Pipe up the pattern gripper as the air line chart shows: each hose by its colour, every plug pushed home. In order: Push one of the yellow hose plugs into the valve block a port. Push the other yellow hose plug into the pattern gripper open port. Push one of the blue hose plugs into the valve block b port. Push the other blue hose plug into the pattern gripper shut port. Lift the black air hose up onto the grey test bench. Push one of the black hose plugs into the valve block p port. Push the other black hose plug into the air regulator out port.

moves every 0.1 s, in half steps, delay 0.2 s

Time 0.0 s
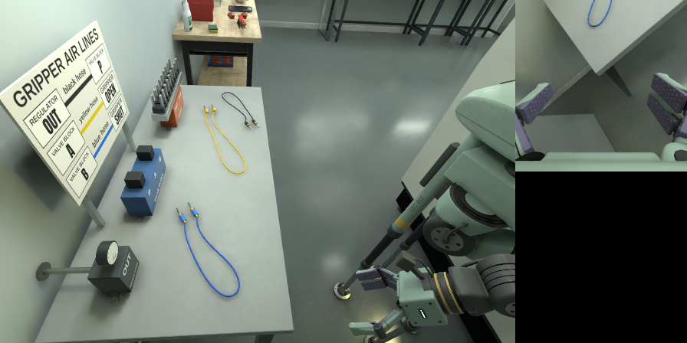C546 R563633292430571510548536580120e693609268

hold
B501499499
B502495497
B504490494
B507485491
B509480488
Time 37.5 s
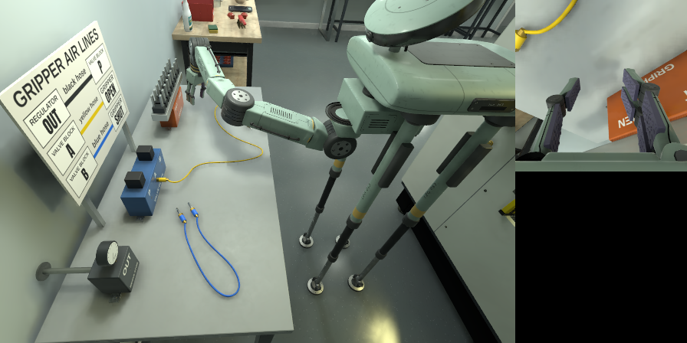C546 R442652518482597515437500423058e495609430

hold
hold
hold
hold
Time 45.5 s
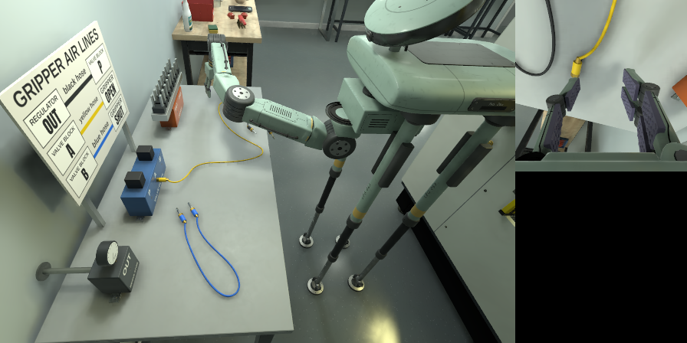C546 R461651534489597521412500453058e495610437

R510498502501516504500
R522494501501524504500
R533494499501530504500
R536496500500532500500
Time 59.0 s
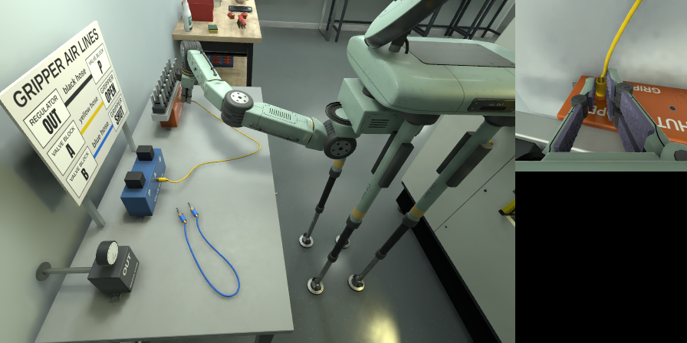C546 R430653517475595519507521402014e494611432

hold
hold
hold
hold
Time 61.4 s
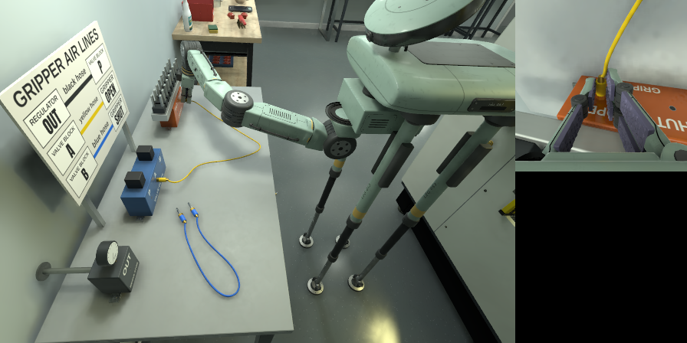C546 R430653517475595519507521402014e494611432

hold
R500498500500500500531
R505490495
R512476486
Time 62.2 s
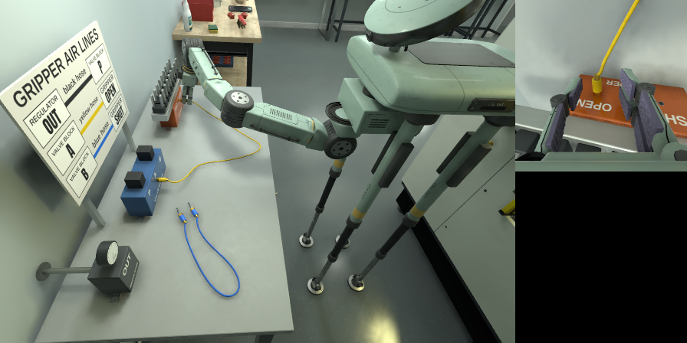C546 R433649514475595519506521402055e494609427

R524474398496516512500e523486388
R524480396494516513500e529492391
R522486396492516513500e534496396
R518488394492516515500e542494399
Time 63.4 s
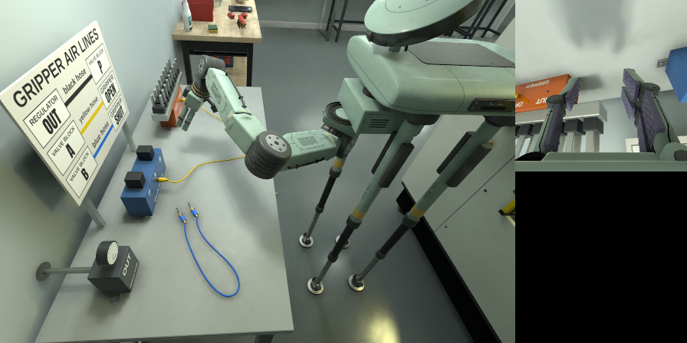C546 R446638449454588511474498404058e519604366

R514504393477514503500e562502453
R516504395478514501500e561504457
R517506391478514497500e561506461
R517508391481514493500e558510464
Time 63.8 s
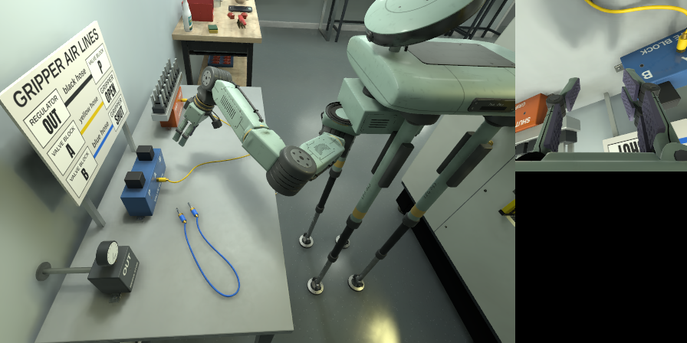C546 R449639425450587501464481409058e533604354

R514508395483516489500e553516468
R514510397488518486500e549516473
R514512393492518485500e546516477
R516512395497520481500
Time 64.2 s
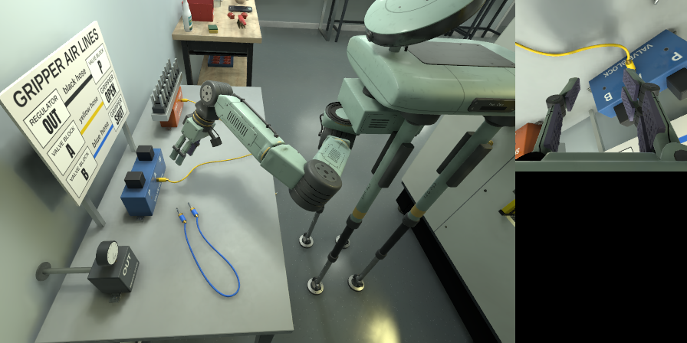C546 R453640402453588494453470417058e546607346

R516514395501522478500
R513518399505524479500e522524487
R514520407511526479500
R513520417515526480500
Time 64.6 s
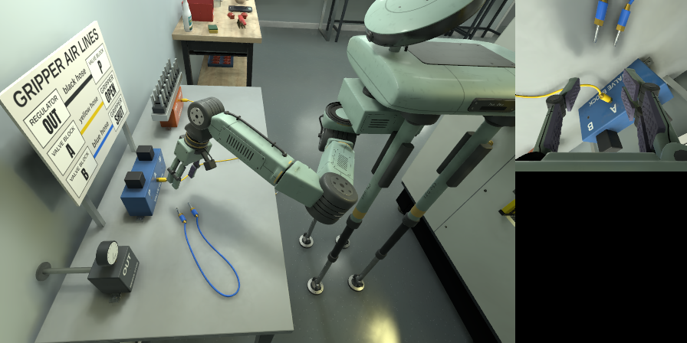C546 R456643379465594499437476426058e554612341

R508522432515522482500
R506522448512520486500
R503520468507514491500
R501520480505508495500e494508501
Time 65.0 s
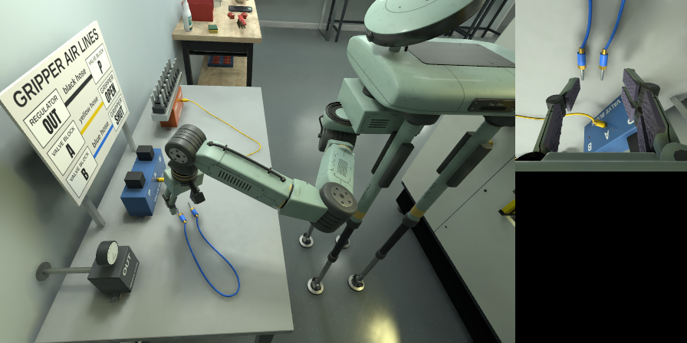C546 R459647360481597514422494438058e555618339

R499516492e500502500
hold
R500500500
hold
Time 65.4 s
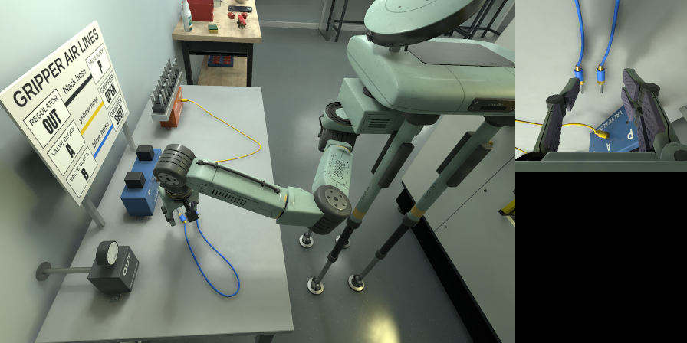C546 R459651355487597521417500444058e553621340

R500500500500500500474
R500506502
R500516502
R499524504500498500500
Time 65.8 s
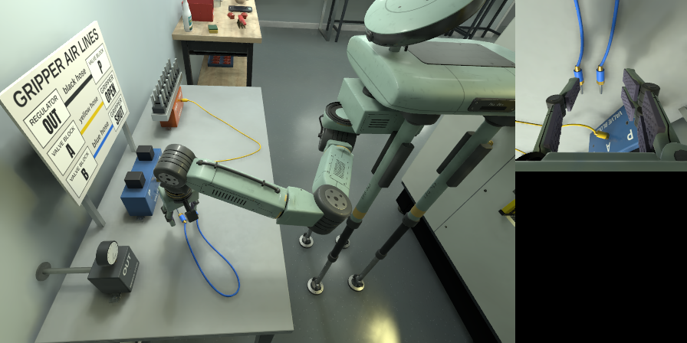C546 R459651355486597520417500444057e553621340

R499528504
R497530506
R495534507
R495530507
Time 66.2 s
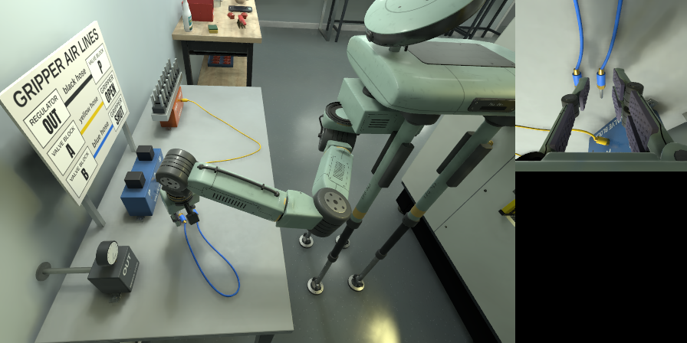C546 R459656356486597520418500443032e554623339

R497522504
R497516504e500502500
R498510502
R500504500
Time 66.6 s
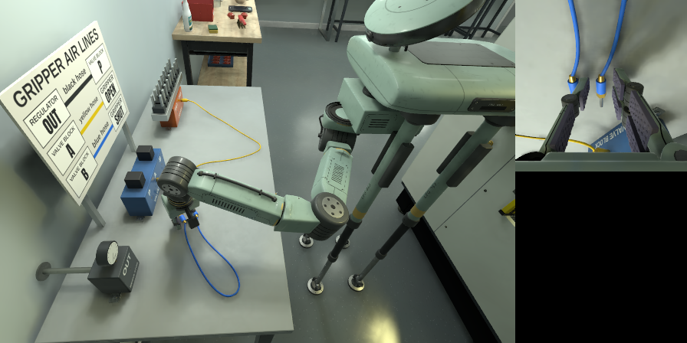C546 R458662357486597520418500443032e553627339

R500502500500500500468
hold
hold
hold
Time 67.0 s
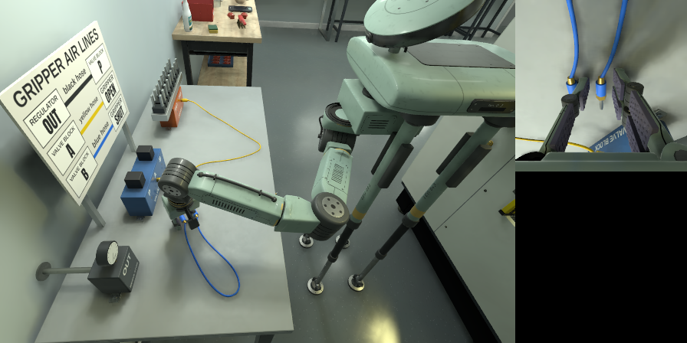C546 R458663358486597520418500443032e554627339

hold
hold
hold
hold
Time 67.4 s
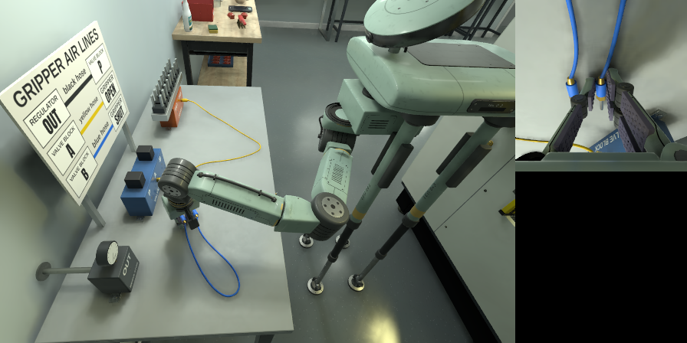C546 R458664358486597520418500443015e554627339

hold
hold
R502482502
R501462508498498502500
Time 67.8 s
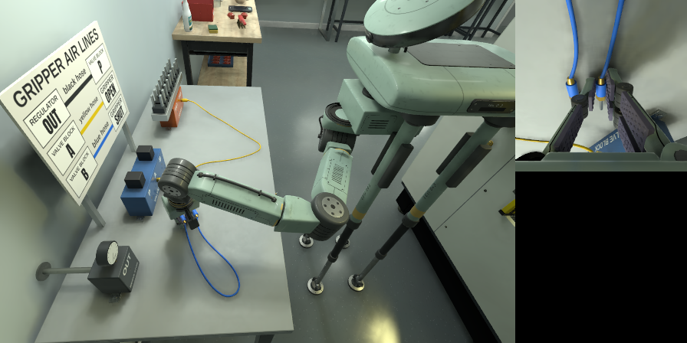C546 R458664358486597520418500443014e554627339

R501442522491488505500
R501436536484478510500e514452500
R502444553479466519500e527450498
R502456569478458527500e526452500
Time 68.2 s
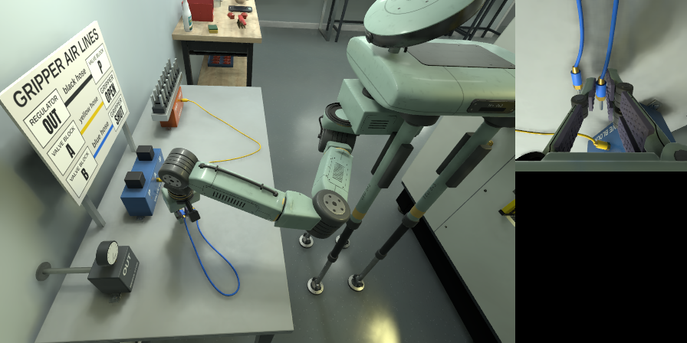C546 R458656360484597517420497440014e554623339

R501472583486452528500e516462502
R502478595498448526500e497466508
R499490601514448516500e472478514
R496502605528450504500e451490519
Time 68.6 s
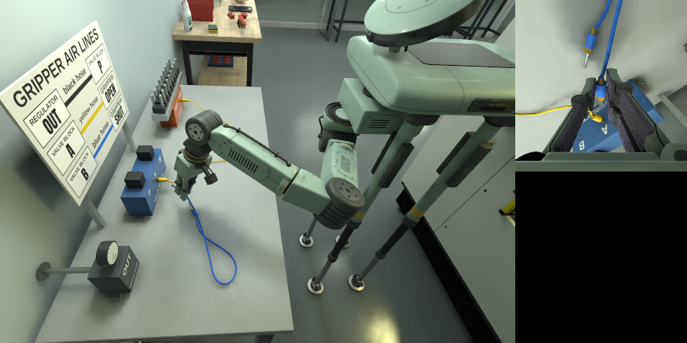C546 R459647375465594494444474421014e558613340

R491512602532450491500e431490528
R486518593531452482500e422490537
R474524575521456481500
R467528556513462484500
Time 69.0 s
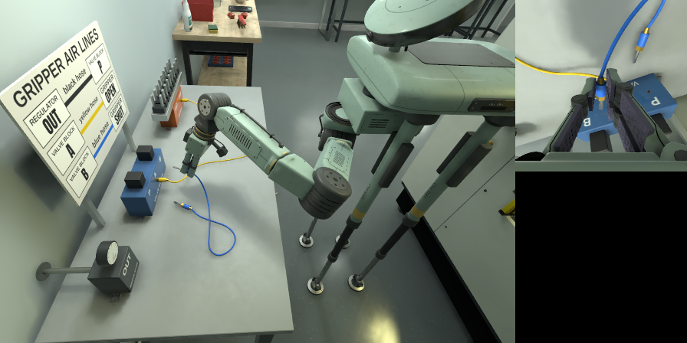C546 R458646397464593494480486403014e548609344

R467526531505478491500
R472520512
R483510504
hold
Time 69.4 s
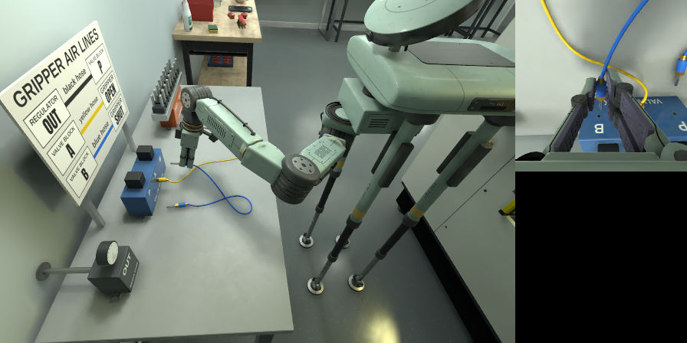C546 R451652409477597496505498400014e533608353

hold
hold
R490500498500498500500
R480500499
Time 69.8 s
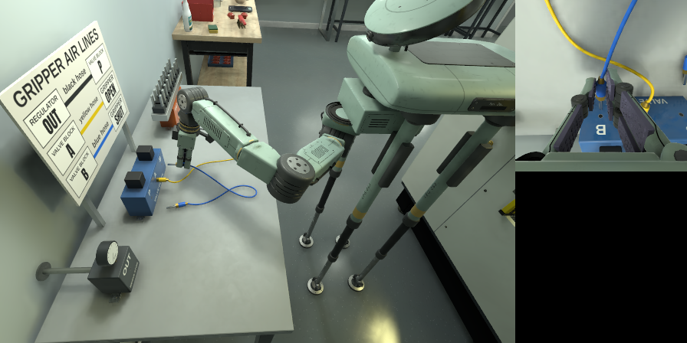C546 R449653410476597497505498400014e531609353

R478500501
R480500501
R482500499
R482500499e491498509
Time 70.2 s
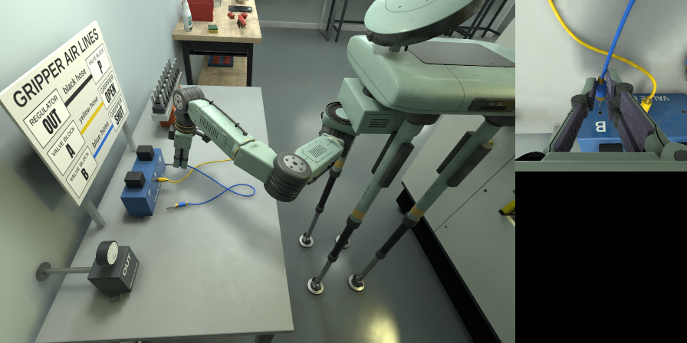C546 R446653410476597497506498400014e529609355

R480500499e493492509
R476500498
R474500498
R468500497
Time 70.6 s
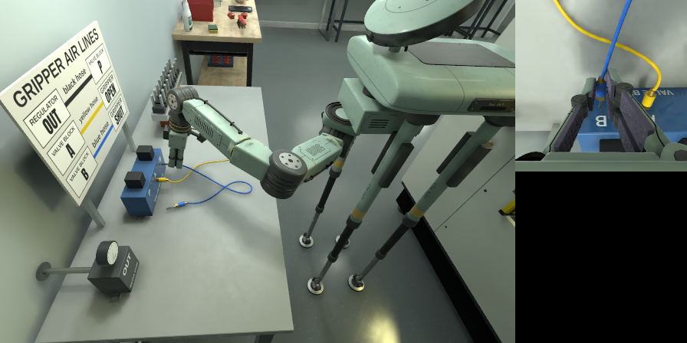C546 R442653410476597497506498400014e527609357

R470500497
R466502497
R474502498
hold
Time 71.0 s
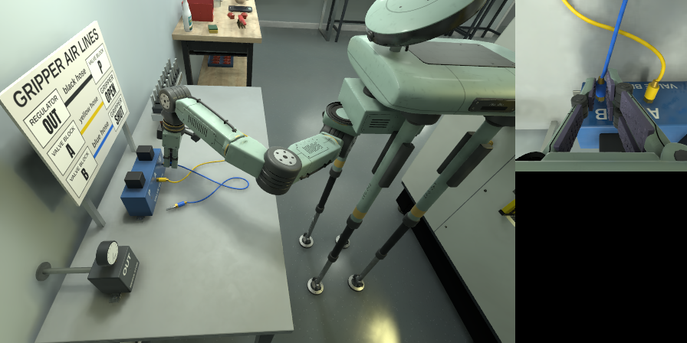C546 R438653409479598497506498400014e523609360

hold
hold
hold
R488502498
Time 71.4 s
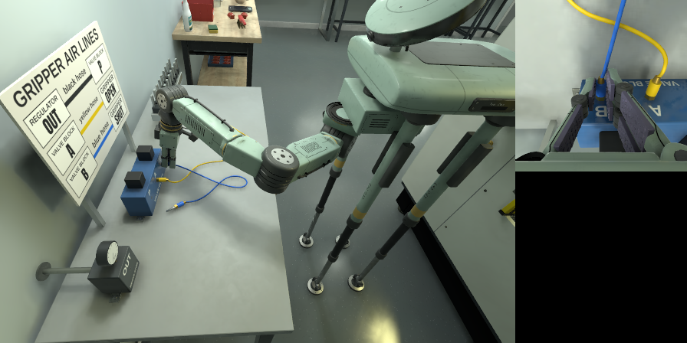C546 R437653409479598497506498400014e522609361

R494502499
R500502500
R502500500
R502500500
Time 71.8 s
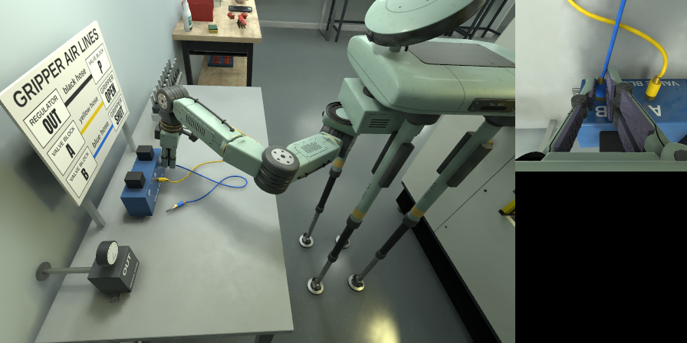C546 R437653409478597496506498400014e523609360

hold
hold
R502500500500500500514
hold
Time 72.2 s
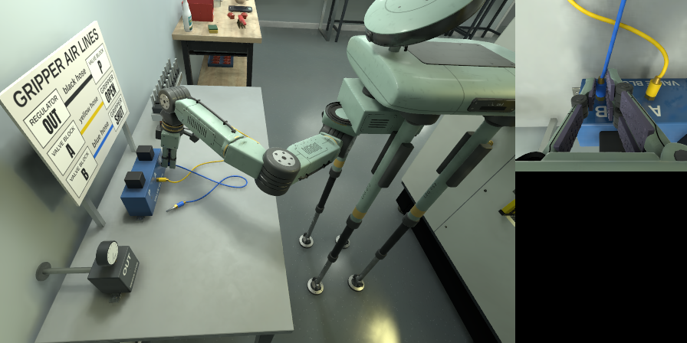C546 R437653409476597496506498400014e524609359

hold
hold
hold
hold
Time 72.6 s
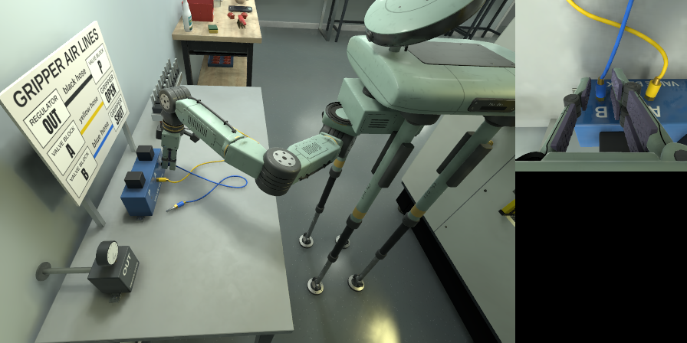C546 R437653409476597496506498400028e524609359

R504492499500500500530
R512476498
R526458490500496502500e522474491
R538444477501490504500e537466481
R545448454503478509500e558472466
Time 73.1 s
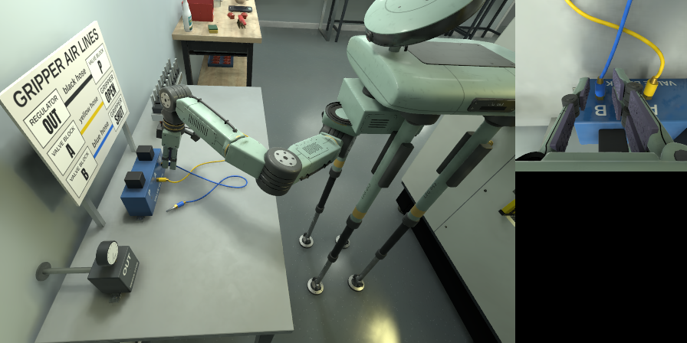C546 R438651409476597496506498400034e525608359

R549466429502464514500e576484455
R550490412502452512500e580494453
R545512404506446503500e569502462
R534530412507448493500e544504476
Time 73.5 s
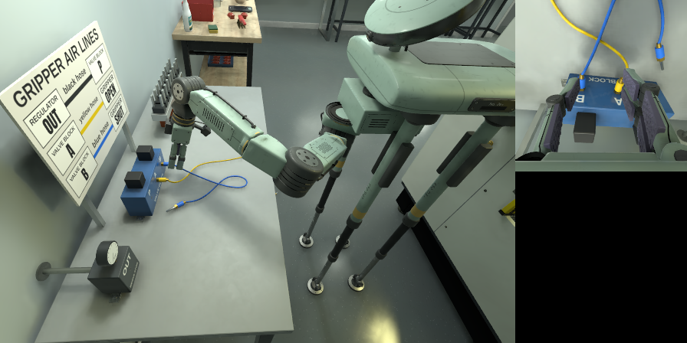C546 R448641400470595493523500403058e537603352

R523542431504456486500
R513542451502468486500
R504538472501482492500
R498526488499492496500
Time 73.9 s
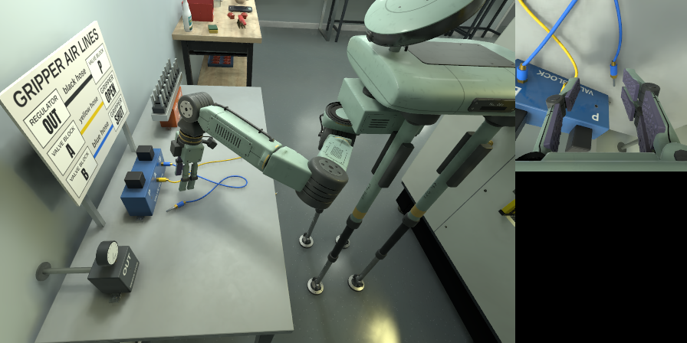C546 R455646381476596486557502418058e547604346

hold
hold
hold
R498518498500502500486
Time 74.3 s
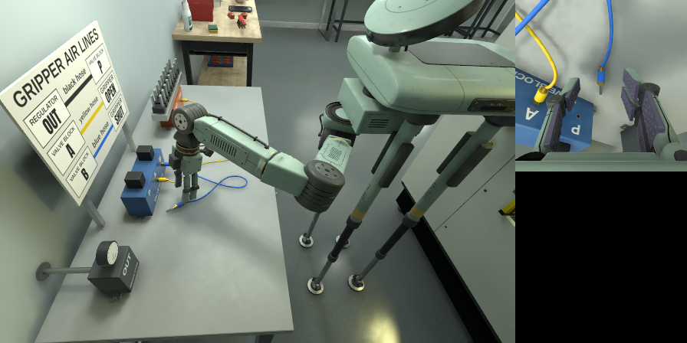C546 R456652377482597484564500423058e546606346

R495536495500504500500
R491544493500504500500
R493540493e501514496
R495530495
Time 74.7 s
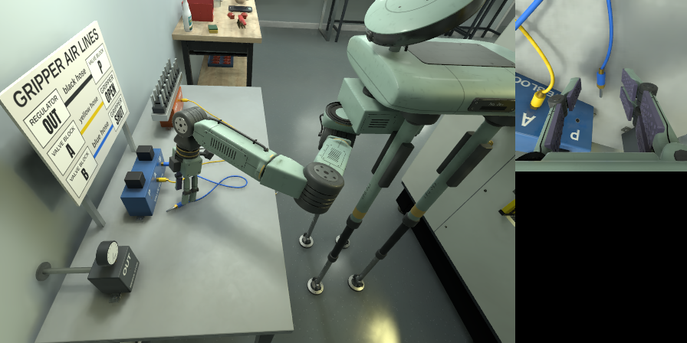C546 R455655377481597484563499422051e546608345

R497522495
R496514497
R498510498
hold
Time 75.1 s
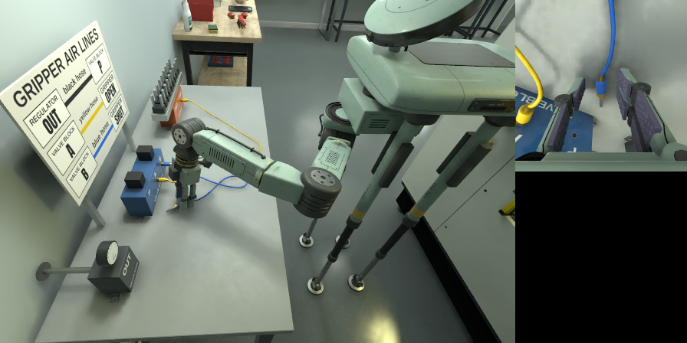C546 R454662376481597485562500422044e546611345

hold
R500500500500502500460
R500500500500502500460
R500500500500500500460
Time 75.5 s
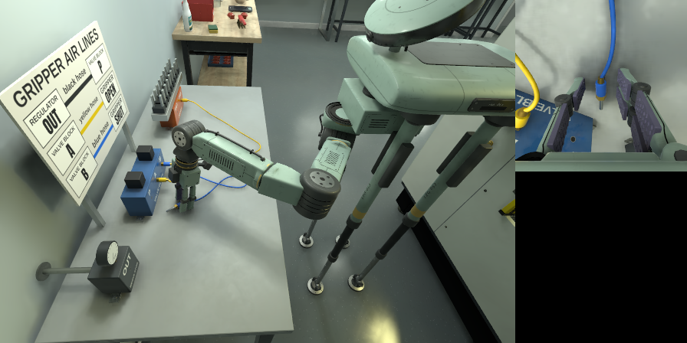C546 R454664375481597485562500422044e546612344

R500502500500500500462
hold
hold
hold
